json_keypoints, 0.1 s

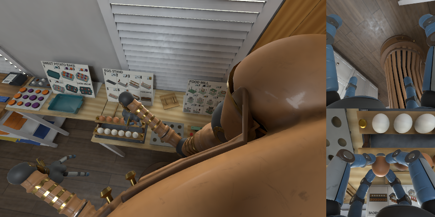R 517 -90 151, 0 0 -100, 100 7 0, 37, tips 0 -28 178, 28 0 178, 0 29 178, -28 0 178. L 434 418 131, 0 0 -100, 86 -50 0, 195, tips 0 110 179, 110 0 179, 0 -110 179, -110 0 179. Base. Camera 90 -36 991, 42 -28 -86, -56 -83 0
{"right": {"points": [517.0, -89.7, 270.9, 488.3, -92.0, 150.9, 545.5, -88.2, 150.9], "thumb": [0.0, -28.3, 177.9], "index": [28.5, -0.2, 178.4], "middle": [-0.3, 28.5, 178.0], "ring": [-28.3, 0.0, 178.1]}, "left": {"points": [434.6, 418.2, 251.0, 527.5, 363.8, 130.9, 341.2, 472.0, 131.0], "thumb": [0.0, 109.8, 178.8], "index": [109.8, 0.0, 178.8], "middle": [0.0, -109.8, 178.8], "ring": [-109.8, 0.0, 178.8]}, "base": [0.0, 0.0, 0.000]}

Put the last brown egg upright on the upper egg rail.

{"right": {"points": [516.4, -90.3, 267.3, 495.5, -91.9, 147.2, 538.1, -89.0, 147.4], "thumb": [0.0, -23.1, 175.6], "index": [18.1, 0.0, 174.0], "middle": [-0.2, 19.4, 174.3], "ring": [-18.1, 0.2, 173.6]}, "left": {"points": [434.7, 418.2, 250.9, 527.6, 363.8, 130.9, 341.4, 472.0, 131.0]}, "base": [-0.1, 0.0, 0.000]}
